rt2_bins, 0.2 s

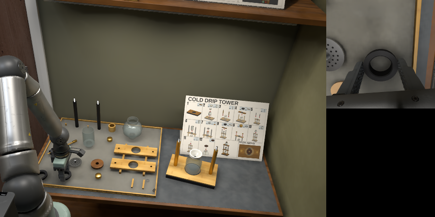R 404 19 812, 0 0 -100, -100 -1 0, 55. Base. Camera -553 -370 1910, 81 -2 -59, 4 -100 8

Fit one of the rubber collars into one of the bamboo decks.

0 128 127 133 128 128 128 151 128 128 128
